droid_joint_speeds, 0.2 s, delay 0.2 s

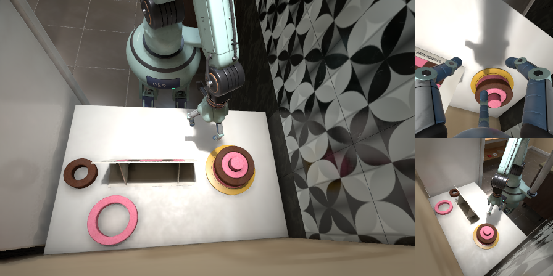R joints -25 10 124 -6 37 -58, 332 162 137, 1 0 -100, 5 100 0, 88, tips 0 -53 146, 45 26 147, -45 26 146. Torso joints 269. Base. Camera 663 33 792, -39 17 -91, 5 98 17

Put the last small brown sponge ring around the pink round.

[0.44, -0.09, 0.18, 0.05, -0.11, -0.27, 0.31, 0.000, -0.007, 0.000, 0.007, 0.004, 0.000, -0.003, 0.005, 0.000, 0.000, 0.000, 0.000, 0.00]
